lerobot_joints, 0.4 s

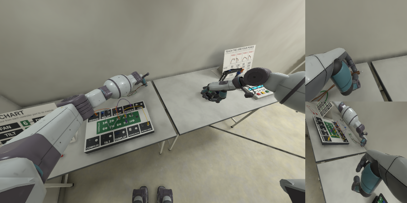R joints 78 81 -79 112 99 -46 -31, 564 -371 230, 0 -1 -100, 58 82 0, 5, tips 24 40 133, 27 77 136, 9 54 93. L joints 70 22 -73 60 31 -42 86, 932 72 46, 18 -41 -89, -91 -41 0, 0, tips 24 -42 133, 27 -68 135, 9 -55 78. Torso joints 546. Base. Head 0 51. Camera 134 0 740, 63 0 -78, 0 -100 0
{"right_j1.pos": 77.6, "right_j2.pos": 80.6, "right_j3.pos": -79.0, "right_j4.pos": 112.5, "right_j5.pos": 99.4, "right_j6.pos": -46.1, "right_j7.pos": -31.3, "right_grip.pos": 4, "right_thumb_x.pos": 23.7, "right_thumb_y.pos": 40.1, "right_thumb_z.pos": 133.2, "right_index_x.pos": 26.5, "right_index_y.pos": 77.3, "right_index_z.pos": 135.6, "right_middle_x.pos": 8.9, "right_middle_y.pos": 53.9, "right_middle_z.pos": 93.1, "left_j1.pos": 69.6, "left_j2.pos": 22.1, "left_j3.pos": -73.5, "left_j4.pos": 59.7, "left_j5.pos": 31.2, "left_j6.pos": -41.9, "left_j7.pos": 86.3, "left_grip.pos": 0, "left_thumb_x.pos": 24.1, "left_thumb_y.pos": -42.2, "left_thumb_z.pos": 132.7, "left_index_x.pos": 27.4, "left_index_y.pos": -68.5, "left_index_z.pos": 135.2, "left_middle_x.pos": 8.7, "left_middle_y.pos": -55.5, "left_middle_z.pos": 78.3, "t1.pos": 546.2, "forward.pos": 0.0, "left.pos": 0.0, "turn_left.pos": 0.0, "pan.pos": 0.0, "tilt.pos": 50.9}

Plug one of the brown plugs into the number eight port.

{"right_j1.pos": 77.6, "right_j2.pos": 80.7, "right_j3.pos": -79.0, "right_j4.pos": 112.7, "right_j5.pos": 99.3, "right_j6.pos": -46.1, "right_j7.pos": -31.1, "right_grip.pos": 4, "right_thumb_x.pos": 23.7, "right_thumb_y.pos": 40.1, "right_thumb_z.pos": 133.2, "right_index_x.pos": 26.5, "right_index_y.pos": 77.2, "right_index_z.pos": 135.6, "right_middle_x.pos": 8.9, "right_middle_y.pos": 53.9, "right_middle_z.pos": 92.3, "left_j1.pos": 71.7, "left_j2.pos": 25.9, "left_j3.pos": -74.5, "left_j4.pos": 66.1, "left_j5.pos": 36.2, "left_j6.pos": -45.0, "left_j7.pos": 79.3, "left_grip.pos": 0, "left_thumb_x.pos": 25.5, "left_thumb_y.pos": -45.8, "left_thumb_z.pos": 131.3, "left_index_x.pos": 27.9, "left_index_y.pos": -64.8, "left_index_z.pos": 133.1, "left_middle_x.pos": 8.7, "left_middle_y.pos": -55.5, "left_middle_z.pos": 78.2, "t1.pos": 546.4, "forward.pos": -0.1, "left.pos": 0.1, "turn_left.pos": 0.0, "pan.pos": -0.1, "tilt.pos": 50.7}
